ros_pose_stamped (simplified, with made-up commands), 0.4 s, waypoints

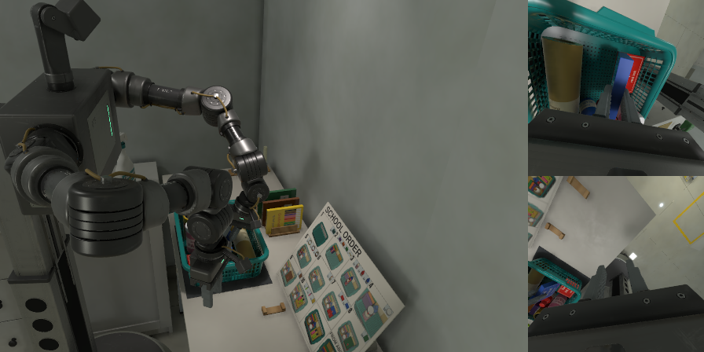R 428 -383 1103, 0 0 -100, -42 -91 0, 36. L 460 -16 959, -44 -8 -90, -88 -17 44, 17. Base. Camera 452 -1072 1820, 10 86 -51, 99 -9 4
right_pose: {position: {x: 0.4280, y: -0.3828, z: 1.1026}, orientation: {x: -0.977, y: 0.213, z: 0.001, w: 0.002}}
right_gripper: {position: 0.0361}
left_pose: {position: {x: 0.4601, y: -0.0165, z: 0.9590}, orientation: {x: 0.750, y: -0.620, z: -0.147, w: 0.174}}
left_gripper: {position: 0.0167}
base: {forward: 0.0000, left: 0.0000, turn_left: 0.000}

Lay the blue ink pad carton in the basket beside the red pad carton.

right_pose: {position: {x: 0.4277, y: -0.3829, z: 1.1029}, orientation: {x: -0.977, y: 0.213, z: 0.001, w: 0.002}}
left_pose: {position: {x: 0.4588, y: -0.0160, z: 0.9485}, orientation: {x: 0.752, y: -0.619, z: -0.145, w: 0.173}}
left_gripper: {position: 0.0077}
